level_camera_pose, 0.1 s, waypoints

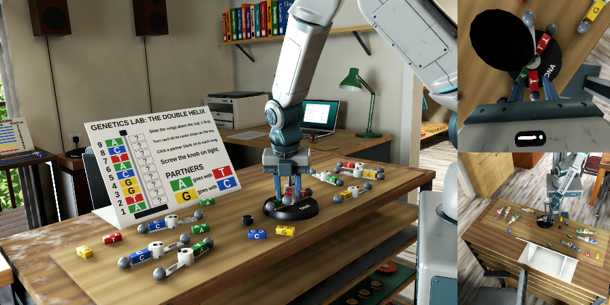R 132 332 951, 6 97 25, 97 0 -24, 36. Camera 401, -1 22 98, 100 6 0
R533583488506597525597500476036

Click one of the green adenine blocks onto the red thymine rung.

R532579486505597525597501477036
